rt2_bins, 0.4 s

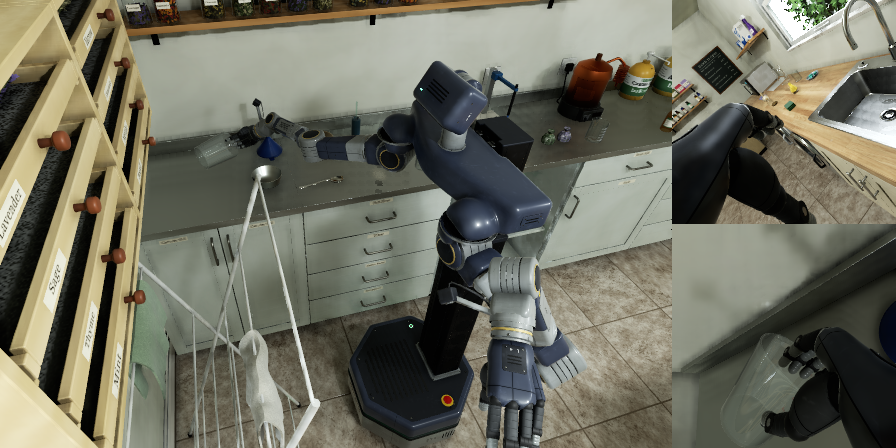R 571 -799 106, 96 -1 -28, -16 -85 -50, 54, tips 15 13 125, 21 81 125, 4 81 125, -12 82 122, -27 84 109. L 270 618 368, 20 38 -90, -43 -80 -43, 96, tips 15 12 123, 21 -106 124, 4 -106 125, -13 -107 122, -28 -104 102. Camera 562 807 1024, -20 -71 -67, -96 27 0

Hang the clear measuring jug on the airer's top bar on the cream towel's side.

0 138 132 127 128 128 128 112 128 128 128 128 128 128 128 128 128 128 128 128 128 128 128 128 128 128 128 128 128 0 128 128 128 128 128 128 128 128 128 128 128 128 128 128 128
